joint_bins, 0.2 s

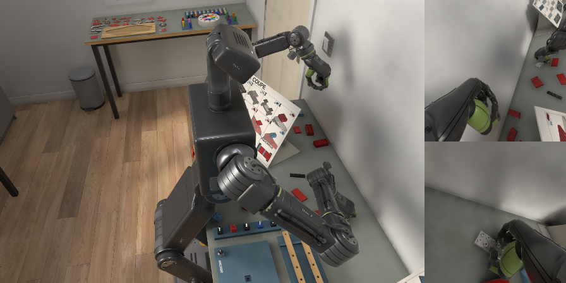R joints 55 29 -92 105 20 -94 112, 444 -117 2, 0 0 -100, 86 -50 0, 7, tips 17 31 106, 18 63 107, 6 43 68, -10 40 60, -21 40 55. L joints 63 66 -37 113 89 -82 2, 445 270 324, 0 -1 -100, -77 64 -1, 0, tips 17 -42 106, 19 -51 108, 7 -45 63, -10 -42 57, -21 -42 52. Torso joints 466. Base. Camera -71 -759 1061, 6 73 -68, 99 -13 -5

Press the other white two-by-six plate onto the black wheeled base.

133 133 131 139 132 124 121 0 128 128 128 128 128 128 128 128 127 128 128 127 128 128 127 128 128 128 128 128 128 128 0 128 128 128 128 128 128 128 128 128 128 128 128 128 128 128 128 128 128 128
